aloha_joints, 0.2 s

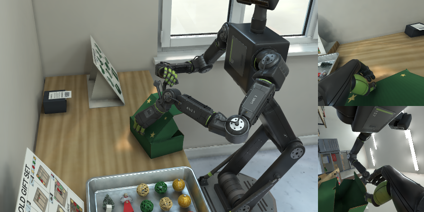R joints 11 37 -18 101 -41 65 54, 404 -90 989, 42 86 -28, -48 47 74, 32, tips 15 23 124, 21 71 125, 4 70 126, -13 71 121, -28 73 110. L joints 51 36 -56 98 38 -68 74, 567 113 908, 3 -41 -91, -97 -23 7, 6, tips 16 -36 124, 21 -57 126, 4 -58 126, -12 -58 122, -28 -60 109. Torso joints 441. Base. Camera 802 1416 1791, -20 -84 -51, -98 22 2
[0.893, 0.630, -0.986, 1.715, 0.667, -1.182, 1.298, 0.06, 0.016, -0.036, 0.124, 0.021, -0.057, 0.126, 0.004, -0.058, 0.126, -0.012, -0.058, 0.122, -0.028, -0.060, 0.109, 0.183, 0.645, -0.313, 1.771, -0.719, 1.132, 0.946, 0.33, 0.015, 0.023, 0.124, 0.021, 0.071, 0.125, 0.004, 0.070, 0.126, -0.013, 0.071, 0.121, -0.028, 0.073, 0.110, 0.441, 0.000, 0.000, 0.000]

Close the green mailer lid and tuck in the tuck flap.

[0.891, 0.630, -0.987, 1.715, 0.666, -1.180, 1.298, 0.08, 0.015, -0.034, 0.125, 0.021, -0.058, 0.126, 0.004, -0.058, 0.126, -0.012, -0.058, 0.122, -0.028, -0.060, 0.109, 0.209, 0.723, -0.403, 1.782, -0.618, 1.064, 0.868, 0.40, 0.015, 0.018, 0.124, 0.021, 0.075, 0.125, 0.004, 0.075, 0.126, -0.013, 0.076, 0.121, -0.028, 0.077, 0.110, 0.441, 0.000, 0.000, 0.000]
